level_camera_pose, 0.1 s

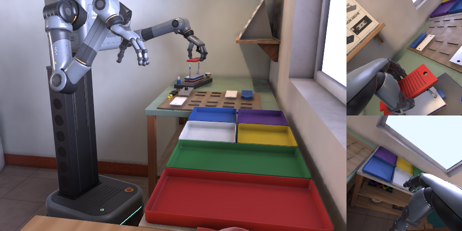R -154 156 1277, 0 100 0, 88 0 -47, 96, tips 17 -13 122, 29 106 123, 6 107 125, -18 107 121. L 136 233 2008, -1 100 -1, -89 0 46, 50, tips 17 -13 124, 27 -80 125, 6 -80 124, -13 -42 57. Base. Camera 1198, 0 28 96, 100 0 0
R462539569500600500588500453096t500500500i500500500m500500500r500500500 L534558752499600499411500546050t500500500i500500500m500500500r500500500 B500500500

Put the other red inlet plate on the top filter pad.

R462539569500600500588500452096 L532559758499600499411500546036t502478497i499511499m500511497r500501500
